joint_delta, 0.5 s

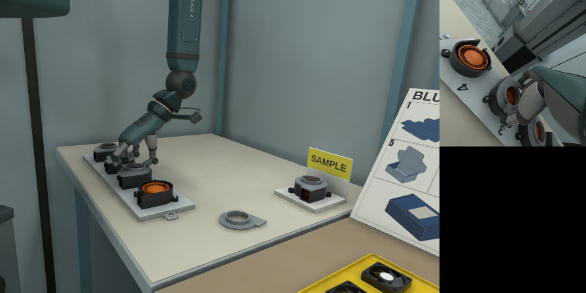R joints 36 75 107 38 169, 249 -150 40, 2 12 -99, -88 47 4, 26, tips 16 19 106, 16 76 107, 6 45 63. Torso joints 914. Base. Camera -354 -562 286, 92 31 -24, 33 -94 5

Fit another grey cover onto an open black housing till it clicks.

R500509490500502485t500505499i501495499m500500500 T499 B500500500
